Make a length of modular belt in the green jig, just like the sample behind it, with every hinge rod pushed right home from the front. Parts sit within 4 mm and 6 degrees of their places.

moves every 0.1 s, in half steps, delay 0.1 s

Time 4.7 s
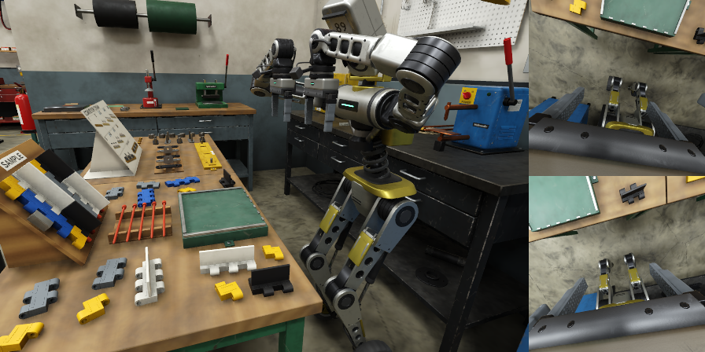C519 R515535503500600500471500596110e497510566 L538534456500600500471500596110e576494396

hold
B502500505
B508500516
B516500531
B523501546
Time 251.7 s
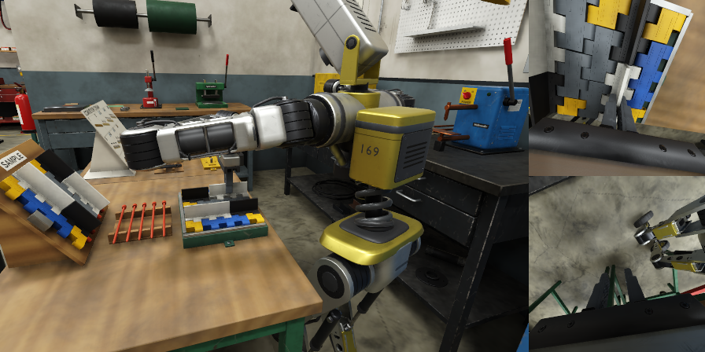C519 R563565523500600500523500403028e630525545 L474586461499600504469496595004e441535395

L500502500495500498500
hold
L500502500497500501500
hold
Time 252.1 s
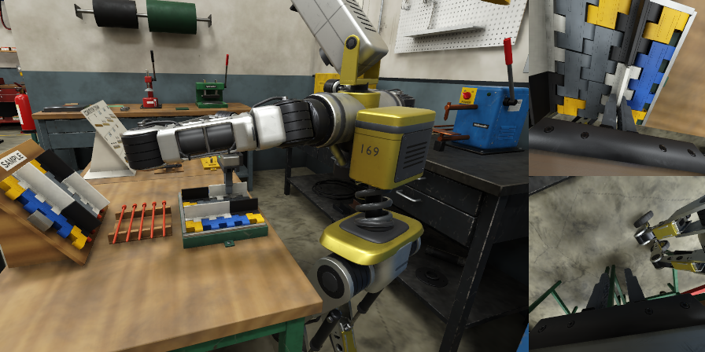C519 R563565523500600500523500403028e630525545 L474587461500600501469499595004e441535396

hold
hold
L500500500500500500519
hold
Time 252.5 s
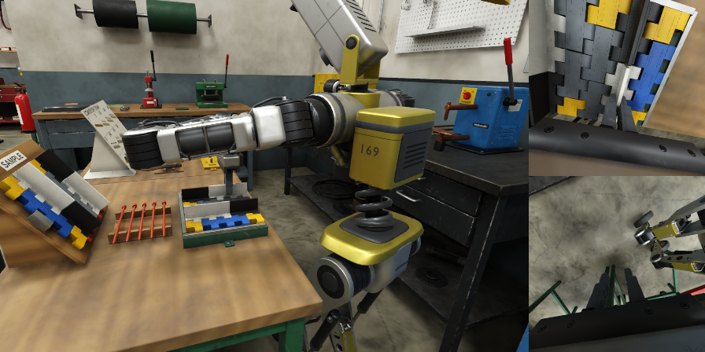C519 R563565523500600500523500403028e630525545 L474587461499600500469500595004e441535396

hold
hold
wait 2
L500488500
L500474500
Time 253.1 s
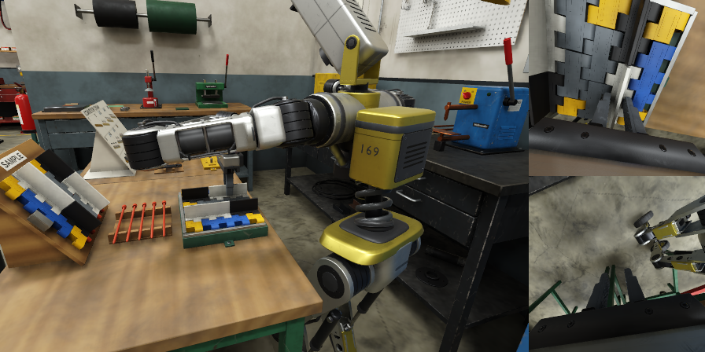C519 R563565523500600500523500403028e630525545 L474587461499600500469500595023e441535396

L497458503500502500500
L493450506500508500500
L490462507501518498500
L483482508501528498500
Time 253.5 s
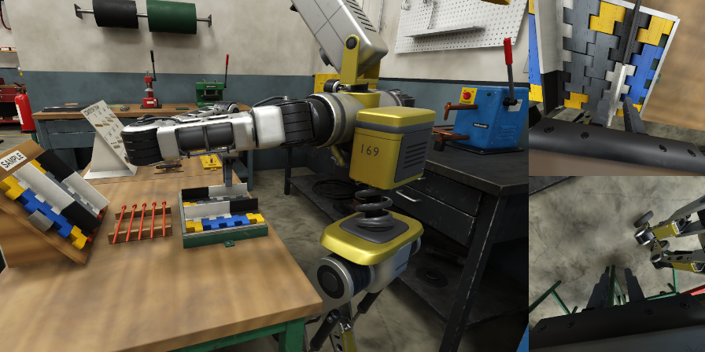C519 R563565523500600500523500403028e630525545 L473579461499600500471499596023e441533397

L479494508500532500500
L481498509500532500500
L480500511500532500500
L480500511500534500540
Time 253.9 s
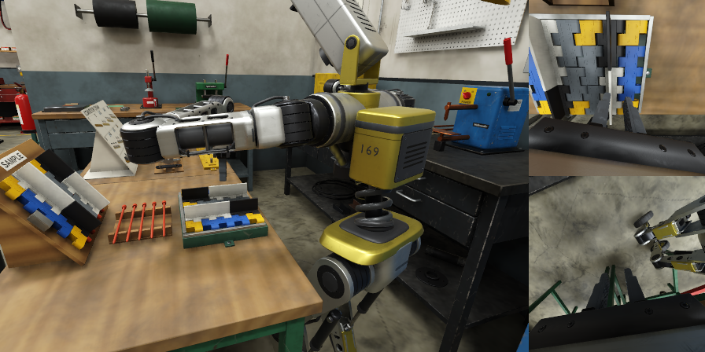C519 R563565523500600500523500403028e630525545 L469576463500600501494499600023e441532397

L481500509500534500540
L481500509500532500530
L481498509500532500500e499492502
L481498509500534500500
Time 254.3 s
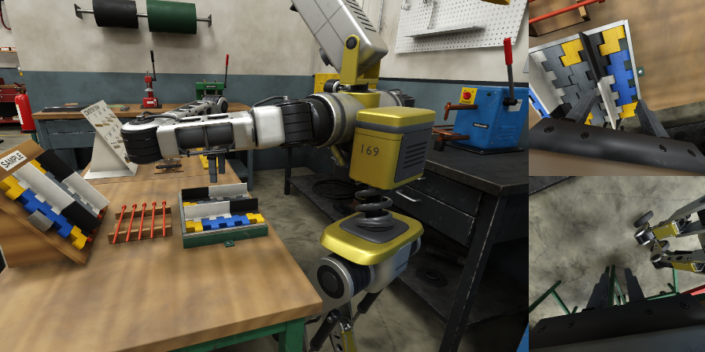C519 R563565523500600500523500403028e630525545 L465576465501600501520499598070e441532398

L478500510500532500500
L478502510500532500500
L480502511499532502500
L480502511499532502500
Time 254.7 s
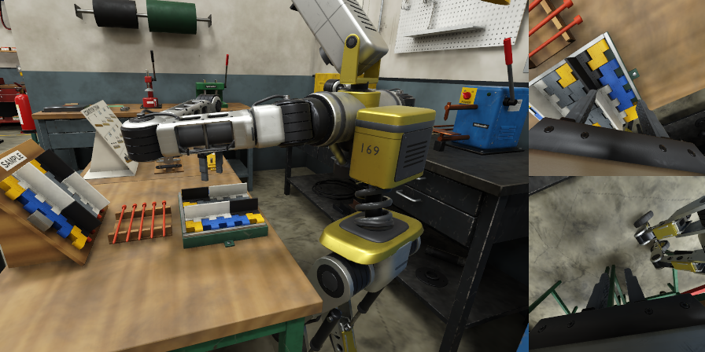C519 R563565523500600500523500403028e630524545 L460576467501600500544499590070e440531398

L478502510500534500500
L477500507500534500500
L479502508500532500500
L479502508500532500500
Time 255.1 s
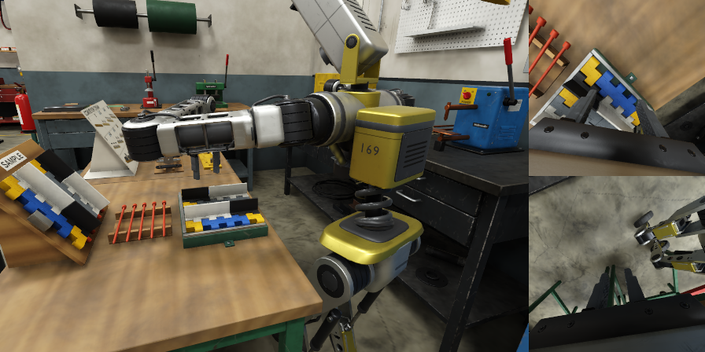C519 R563565523500600500523500403028e630524545 L455577470501600500568500574070e440531400

L479502508500532500500
L479500508500532500500
L480498511500534500500
L480500511500534500500
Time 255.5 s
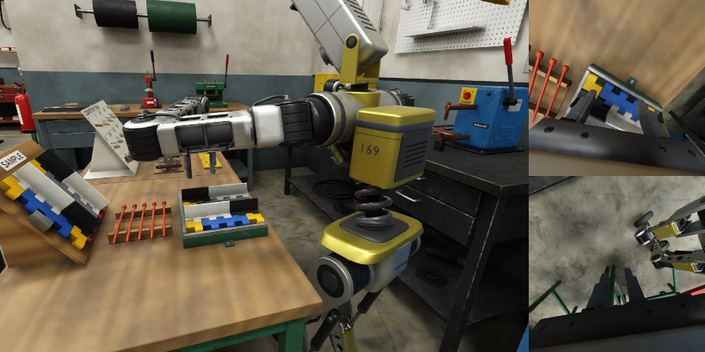C519 R563565523500600500523500403028e630524545 L450577472501600499584500554070e440531401

L478504510500532500500
L479512508502530501500
L489532504502520501500
L498548499500510500500
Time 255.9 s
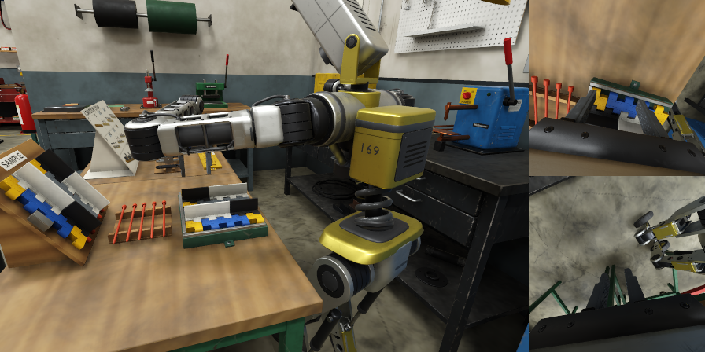C519 R563565523500600500523500403028e630524545 L446578474501600500594499535070e440532402

L502542496e502506496
L502528496
L501520498
L501518498
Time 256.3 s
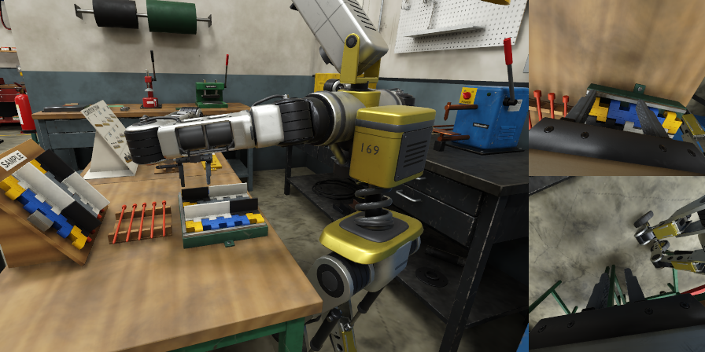C519 R563565523500600500523500403028e630524545 L446586473501600500595499531070e440534401

L500514500
L500510500
L500506500
L500504500
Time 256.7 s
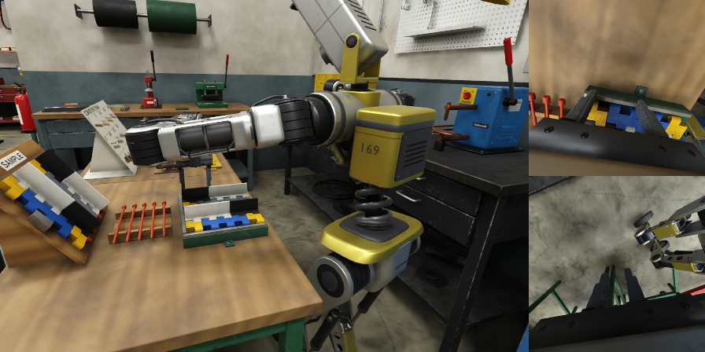C519 R563565523500600500523500403028e630524545 L446590473501600500595499531070e441535401

hold
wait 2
L500500500
L499500497
hold
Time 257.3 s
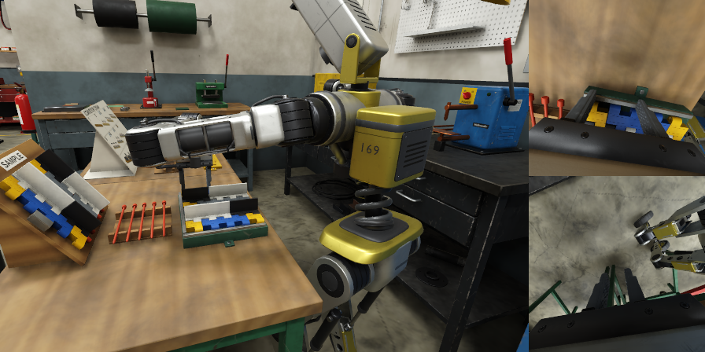C519 R563565523500600500523500403028e630524545 L446590473501600500595499531070e441535401

L502500496
L502500496
L502500496
hold
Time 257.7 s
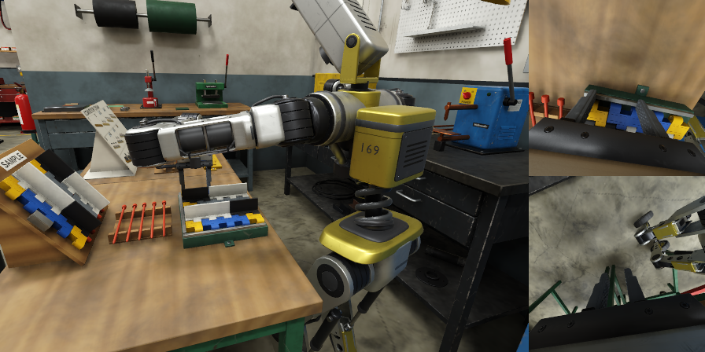C519 R563565523500600500523500403028e630524545 L446590472501600500595499531070e441535400

L501500498
hold
L501500498
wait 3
L498494504
L498484505
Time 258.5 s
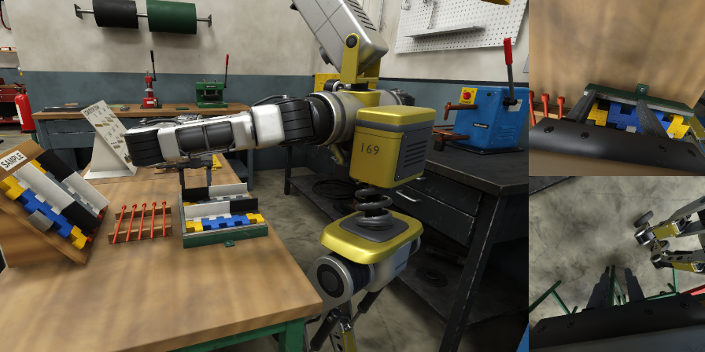C519 R563565523500600500523500403028e630524545 L446590472501600500595499531070e441535400

L498470504
L497458501499500502460
L497448501499500502460
L498442504500500500460
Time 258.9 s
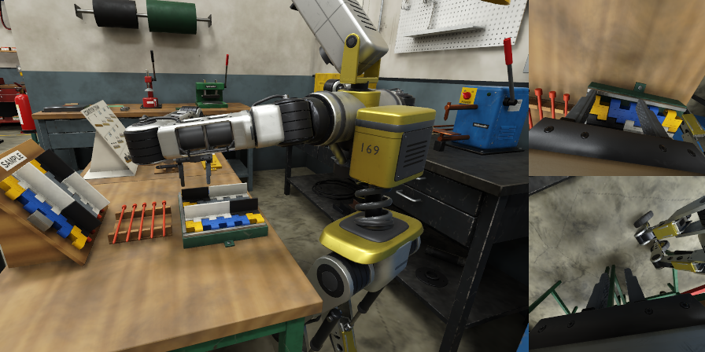C519 R563565523500600500523500403028e630524545 L446584472500600499595500531063e440533401

L499448502500500500486
L502458501
L502470501
L500482500
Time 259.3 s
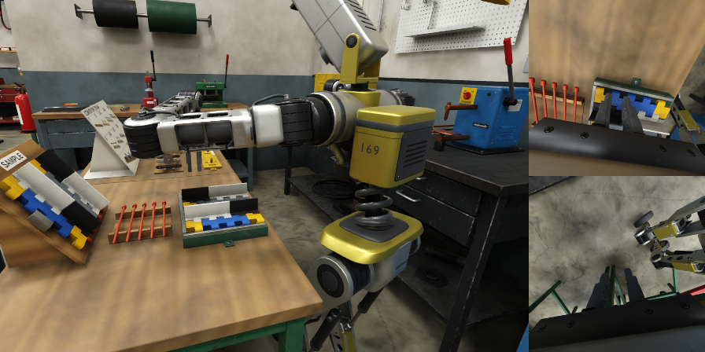C519 R563565523500600500523500403028e630524545 L446572473500600500595500531018e440530402

L499492502
hold
L500500500
hold
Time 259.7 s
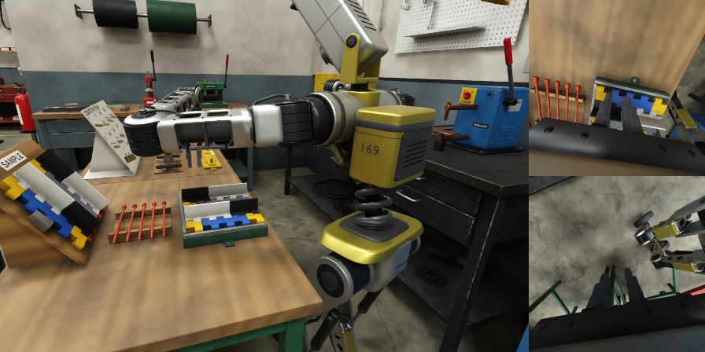C519 R563565523500600500523500403028e630524545 L446570473500600499595500531018e440529403

B500500501
B500500508
B500500522
L499500497 B500500538
R498500499 B500500551
